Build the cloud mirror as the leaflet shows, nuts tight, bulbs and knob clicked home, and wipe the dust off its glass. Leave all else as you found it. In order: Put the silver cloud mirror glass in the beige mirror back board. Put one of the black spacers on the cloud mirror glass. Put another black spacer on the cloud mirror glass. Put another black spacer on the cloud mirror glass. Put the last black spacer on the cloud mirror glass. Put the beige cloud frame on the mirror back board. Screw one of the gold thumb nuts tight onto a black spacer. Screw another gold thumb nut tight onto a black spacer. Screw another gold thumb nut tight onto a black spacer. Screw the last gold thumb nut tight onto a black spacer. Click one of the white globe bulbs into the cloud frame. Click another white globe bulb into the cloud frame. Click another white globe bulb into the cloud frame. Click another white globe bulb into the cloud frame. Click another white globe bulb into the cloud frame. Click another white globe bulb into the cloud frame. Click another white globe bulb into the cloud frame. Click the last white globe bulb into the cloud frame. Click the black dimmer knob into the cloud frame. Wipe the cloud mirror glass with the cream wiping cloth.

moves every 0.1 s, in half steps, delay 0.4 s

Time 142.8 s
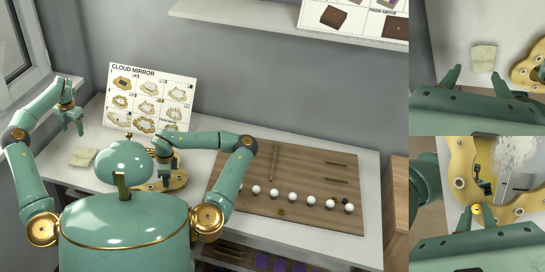C540 R469782508500600500510500599024e541730504 L371761557501600500591499460070e352711487

R500500500502600500500e498528506
R500500500502600500500
R498500500500602500500
R498500500500602500500
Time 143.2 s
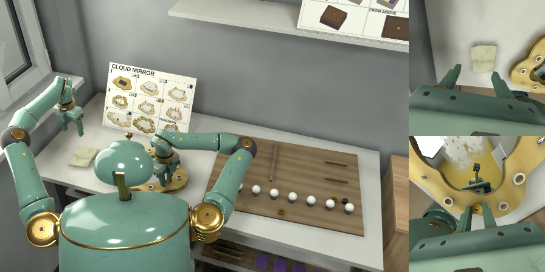C540 R469783508501600500582500557024e541735505 L371761557501600500591499460070e352711487

R498500500502600500500
R498502500502600500500
R500502500502600500500
R500502500500600500500
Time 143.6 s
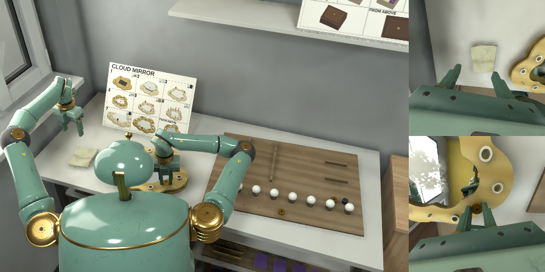C540 R469783508500600499600499493024e540739506 L371761557501600500592499460070e352711487

R500500500500600500500
R500500500500600500500
R500502500502602500500
R500502498502598500500
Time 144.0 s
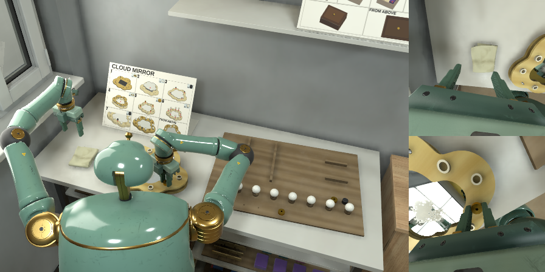C540 R469783508501600500567500426024e539744507 L371761557501600500592499460070e352711487

R498502498500578500500
R498502498500556500500
R500502498500530500500
hold
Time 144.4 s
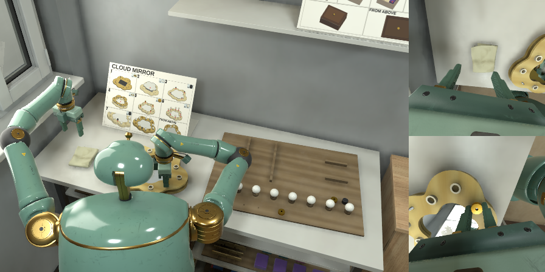C540 R469783508501600500488500401024e538750508 L371761557501600500591499460070e352711487

hold
R500500498500498502510
R498498498
R500498500500500500500
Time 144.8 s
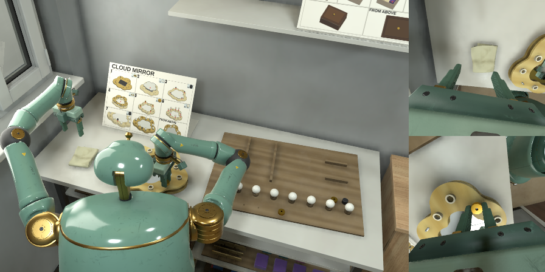C540 R469783508501600500462500408024e537752508 L371761557501600500591499460070e352711487

R500498500500496500500
R500498498500478500500
R500498498500456500500
R500498498500430500500
